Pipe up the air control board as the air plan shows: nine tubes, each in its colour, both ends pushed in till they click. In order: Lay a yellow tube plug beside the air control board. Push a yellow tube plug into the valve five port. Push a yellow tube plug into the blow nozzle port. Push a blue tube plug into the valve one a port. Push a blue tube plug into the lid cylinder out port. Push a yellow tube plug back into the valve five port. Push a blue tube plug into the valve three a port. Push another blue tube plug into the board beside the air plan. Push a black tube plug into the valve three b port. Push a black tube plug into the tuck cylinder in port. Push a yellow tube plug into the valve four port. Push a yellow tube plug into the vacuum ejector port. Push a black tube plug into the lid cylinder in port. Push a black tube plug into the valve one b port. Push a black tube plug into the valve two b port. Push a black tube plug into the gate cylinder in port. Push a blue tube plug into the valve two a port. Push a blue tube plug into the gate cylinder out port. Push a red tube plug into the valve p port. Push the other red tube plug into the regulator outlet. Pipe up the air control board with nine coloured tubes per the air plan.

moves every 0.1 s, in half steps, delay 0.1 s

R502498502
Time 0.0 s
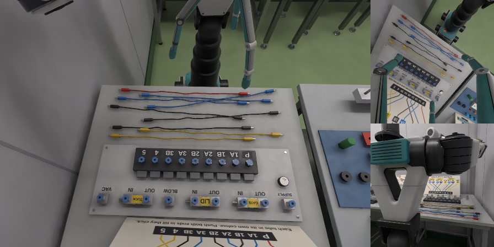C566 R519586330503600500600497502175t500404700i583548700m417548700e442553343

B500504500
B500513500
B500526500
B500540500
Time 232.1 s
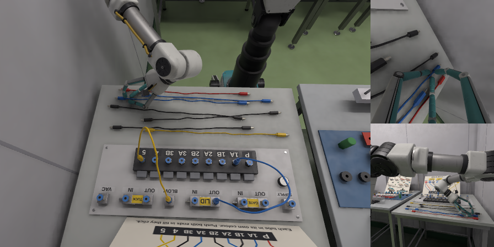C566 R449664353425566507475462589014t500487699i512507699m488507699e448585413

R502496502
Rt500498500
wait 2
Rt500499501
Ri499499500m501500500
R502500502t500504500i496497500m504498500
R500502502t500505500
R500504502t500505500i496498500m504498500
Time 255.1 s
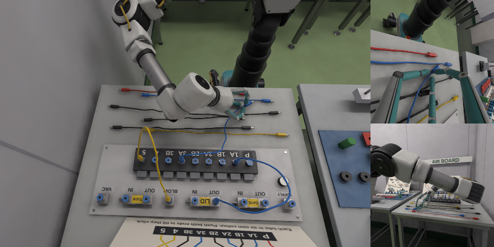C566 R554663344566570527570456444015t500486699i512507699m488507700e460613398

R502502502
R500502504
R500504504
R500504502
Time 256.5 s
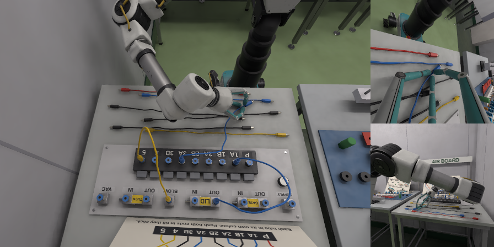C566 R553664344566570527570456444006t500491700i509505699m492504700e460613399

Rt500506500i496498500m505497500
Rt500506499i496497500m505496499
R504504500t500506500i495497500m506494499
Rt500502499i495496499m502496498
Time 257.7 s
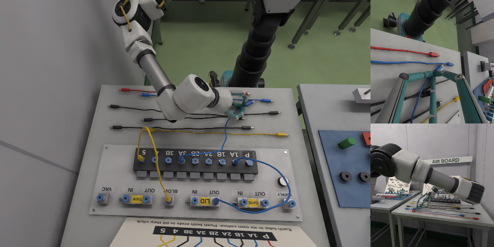C566 R553665344566570527570456444000t500497700i503504700m495506700e460614399

R502484500
R500474500
R500468500t500517493i483488491m520485490
R500466500t500512496i489491495m514489494
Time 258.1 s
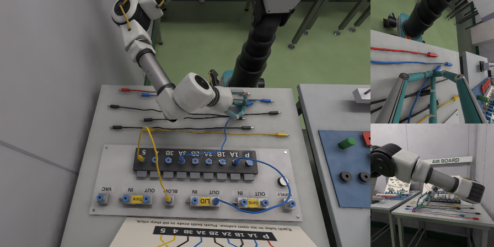C566 R553662344566570527570456444000t500497700i502504700m495506700e459612398

R500466500
R500468500
R500470500
R500478500
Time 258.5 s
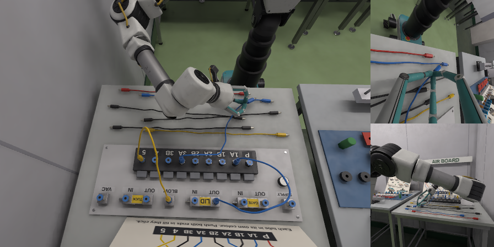C566 R553658343566571527570456444000t500496701i502504700m495506701e459611398

R500486500
hold
hold
hold
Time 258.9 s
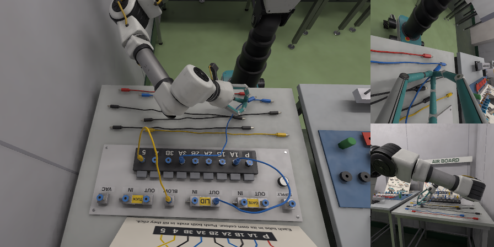C566 R552656343566570527570456444000t500496701i502504700m495506701e459610398

hold
hold
hold
R502500500
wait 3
R500482502494498503500
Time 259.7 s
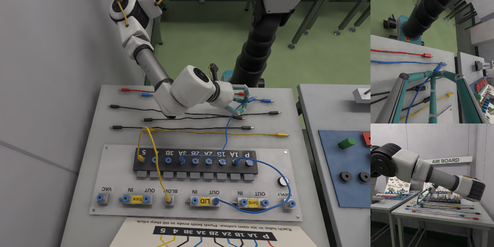C566 R552656343566570527570456444000t500496701i502504700m495506701e459610397

R496466502489494507500
R488446499483490510500
R482434498478486514500
R476424495472482517500
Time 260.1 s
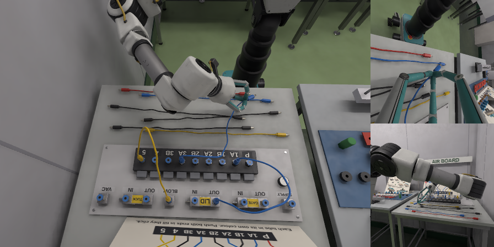C566 R550649342561575524575455451000t500496701i502504700m495506701e458607397

R474420495470480519500
R473420493470478519500
R471424491469480521500
R469430490469480521500
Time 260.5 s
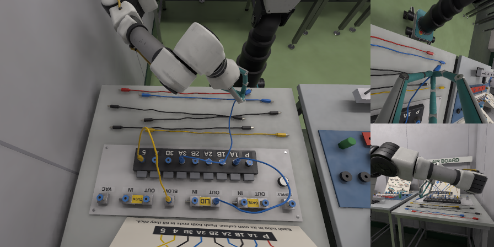C566 R545639341552584517583455466000t500496701i502504700m495506701e457602395

R467436490467480520500
R465442488467480520500
R463446488467480520500
R461448487467480520500
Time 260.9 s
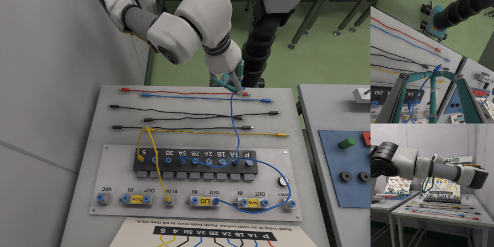C566 R539629338540591506591461484000t500496701i502504700m495506701e456596393

R459452489470478519500
R457454489469478521500
R455456485467480520500
R456458483467480520500
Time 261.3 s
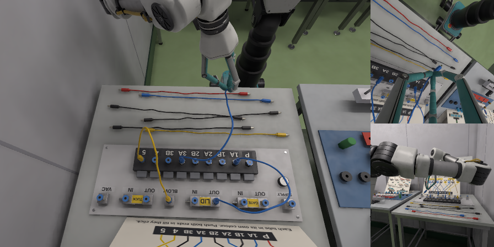C566 R531622334530595493595470502000t500496700i502504700m495506701e454591395

R452460482467480520500
R452462482467480520500
R450462482467480520500
R448462482468480518500
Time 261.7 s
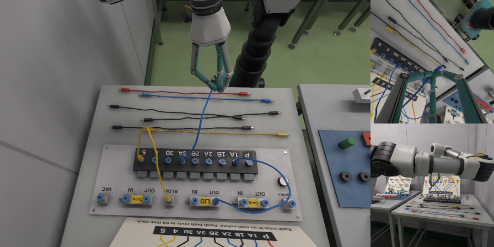C566 R522616330521595478597483518000t500496700i502504700m495506701e452586400

R446462482468480518500
R442462479467480520500
R442462479467480520500
R440464477467480520500
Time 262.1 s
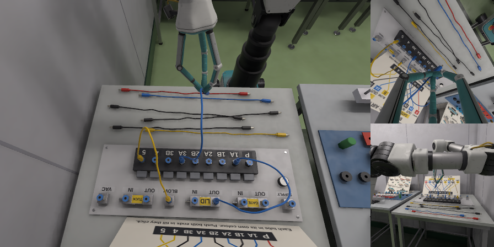C566 R510609325513591460595501532000t500496700i502504700m495506701e447577414

R440464475468480518500
R440464475470480519500
R439462473474482515500
R433460470481484512500
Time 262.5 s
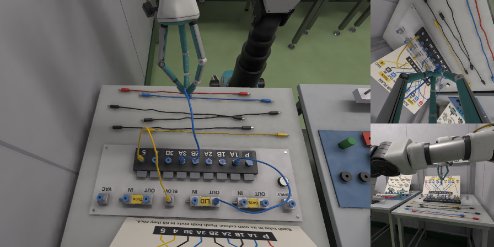C566 R499603319509584446589517542000t500496700i502504700m495506701e446565429

R424456465487488507500
R416452462492490503500
R410448457494490503500
R409446455494490503500
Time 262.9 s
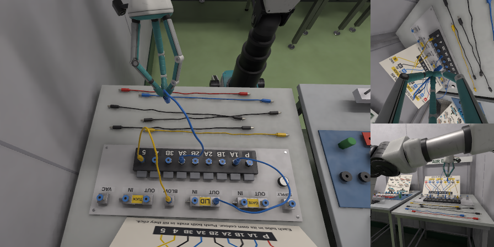C566 R486595312511581442586522547000t500496700i502504700m495505701e447562433

R411446451494490503500
R415452448496490504500
R424458445496490502500
R438468441496490502500
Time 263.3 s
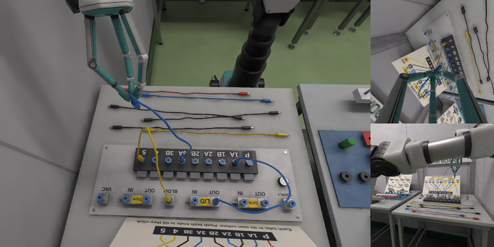C566 R471587304514580441582524552000t500496700i502504700m495505701e446567426

R453476438496490504500t500515494i487490493m517488492
R472488430496490504500t500514495i488490494m516489493
R485498422498490504500t500516493i485489492m518487491e520554398
R495510407498490502500t500517493i483488491m520486490e529546389
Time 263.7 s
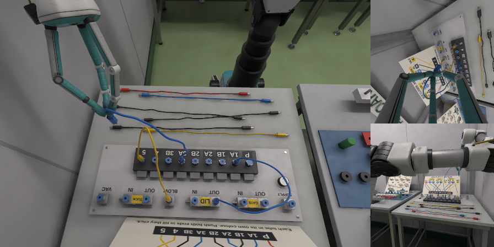C566 R464585292517578440579526556000t500496700i502504700m495505701e448578410

R501516401498490502500t500515494i486489493m518487491e535538391
R505514426500492502500t500513495i488490494m516489493e527524421
R504508462500496502500t500515494i486489493m518487491
R503500490t500513495i490491495m514489493
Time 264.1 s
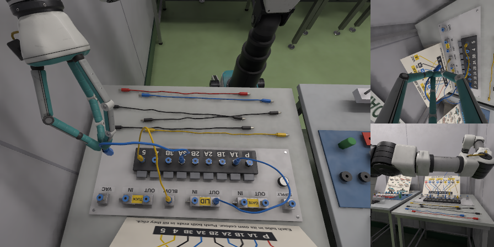C566 R464588279520579442575526560000t500496700i502504700m495505701e452582397

hold
hold
hold
R501510470500496500500
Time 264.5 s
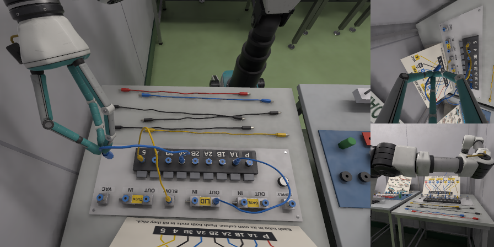C566 R464588278520578441575526560000t500496700i502504700m494505701e453582395

R501522440500492500500
R501536424500486500500
R502544430500484500500
R506554450498480500500
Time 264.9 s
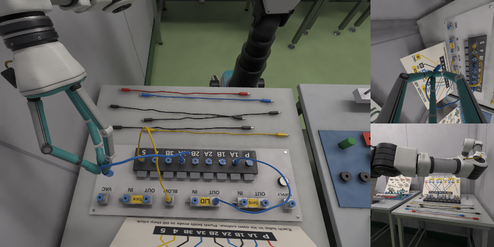C566 R464593267524579443571526565000t500496700i502504700m494505701e458584385

R510566465498476500500
R515584474498472502500
R519594478498470502500
R522600486500470502500
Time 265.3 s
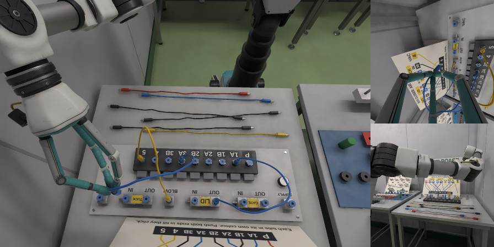C566 R467606262532578447560526575000t500496700i502504700m494505701e460589381

R521602490500472500500
R522600501500480500500
R523596511500486500500
R518586516498492500500
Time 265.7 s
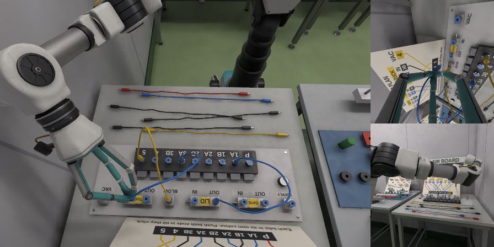C566 R470624261539579452550526583000t500496700i502504700m494505701e462596381

R512574518498494500500
R505562511
R501546506
R502526504
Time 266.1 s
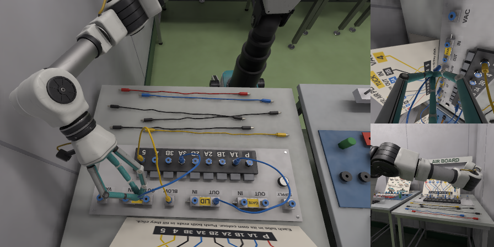C566 R472635263540578452548527584000t500496700i502504700m494505701e461600384

hold
R504500502
hold
hold
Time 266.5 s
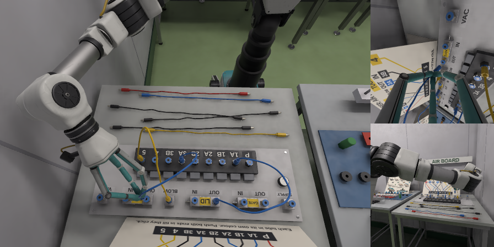C566 R472637263540578452548527584000t500496700i502504700m494505701e461601385

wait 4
R504494504
hold
hold
hold
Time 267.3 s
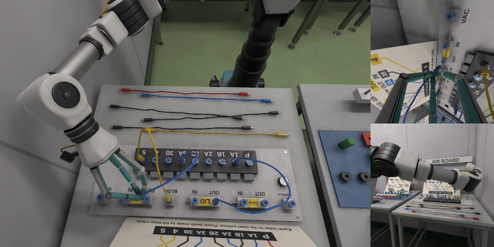C566 R472637263540578452548527584000t500496700i502504700m494505701e461601385

R502496502
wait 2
R502500502500504496500
R500504504499508494500
R498510504499512492500
R498510504497514490500
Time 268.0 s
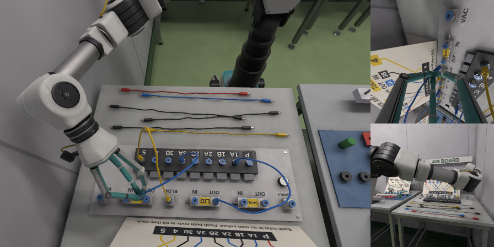C566 R472638263541577451550525583000t500496700i502504700m494505701e461602386

R498512504497514490500
R500512504497514490500
R500508504499510492500
hold
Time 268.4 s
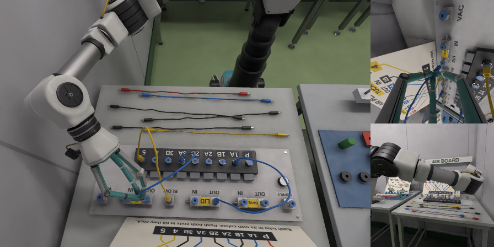C566 R471640263541574447558523578000t500496700i502504700m494505701e460604390

hold
hold
hold
hold
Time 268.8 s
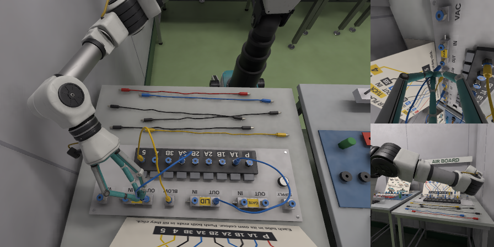C566 R471641263542574447560522577000t500496700i502504700m494505701e460604390

R507496505497500510500
R511496507494500519500
R511496507494500519500
hold
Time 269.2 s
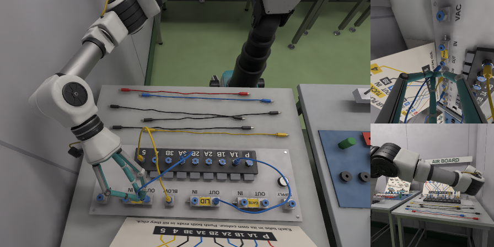C566 R471641263539575446559526577000t500496700i502504700m494505701e459604391

hold
hold
hold
hold
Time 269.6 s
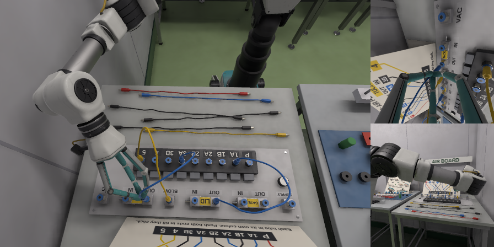C566 R471641263535576444557530576000t500496700i502504700m494505701e458603393

hold
hold
hold
R504498502
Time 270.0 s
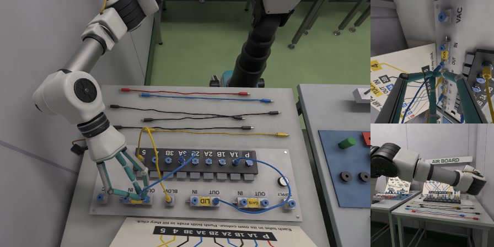C566 R471641263535575444557530576000t500496700i502504700m494505701e458603393

R504500502
R504502502
R504502502
R504502502
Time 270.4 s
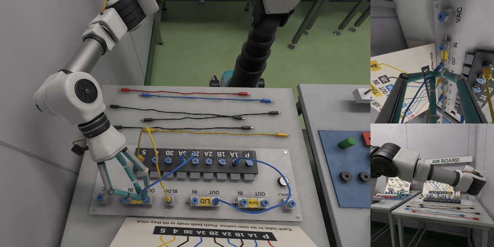C566 R472641263535575444557530576000t500496700i502504700m494505701e458603393

R504502502
R502502502
R502502502
R500504502
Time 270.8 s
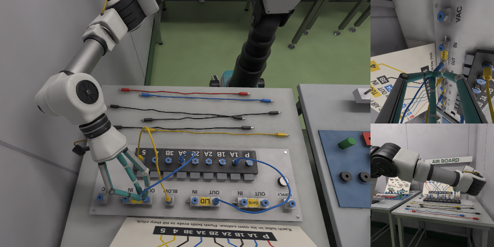C566 R472642263535575444557530576000t500496700i502504700m494505701e458604393

R502504502
R502506504
R504506504t500515494i487489493m517488492
R504506504t500516493i485488492m519487490
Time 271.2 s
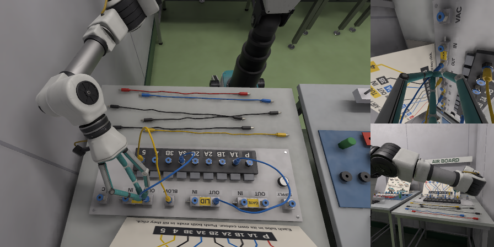C566 R472643263535575444557530576000t500496700i502504700m494505701e458604393

R502496502t500519492i482486490m522485488
Rm523485488
Ri482486490
hold
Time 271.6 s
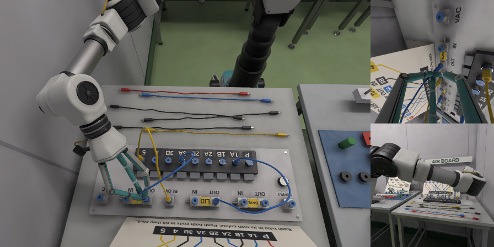C566 R471643263535576444557530576000t500497700i501504699m495505701e458604393

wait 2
R504496502t500515494i487489493m518488491
R504498502t500516494i486488493m519487491
R504500502
R502502502
R502504504
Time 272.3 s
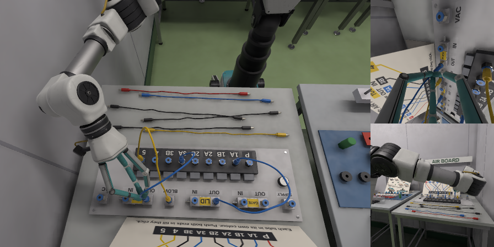C566 R472643263535575444557530576000t500496700i501504699m495505701e458604393

hold
R502506504t500518492i483487491m521486489
R502508502t500521491i480485489m525484487
Rt500524490i476483487m528482485
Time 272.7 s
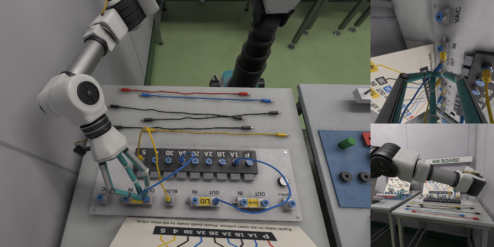C566 R471644264535575444557530576000t500496700i501504699m495505701e458604393

R502510500t500526488i473481484m532480482
Rt500529486i470479481m535478479
R502512500t500531485i469479480m537477478
R504512502
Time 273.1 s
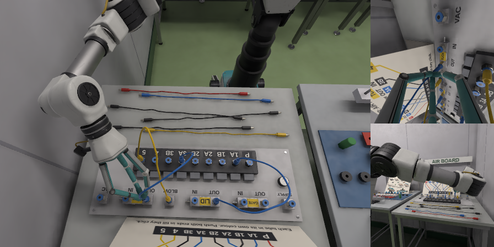C566 R471644263535575444557530576000t500497700i501503699m495504700e458605393

R504514502t500530485
R504514504
R502514504
R502516502
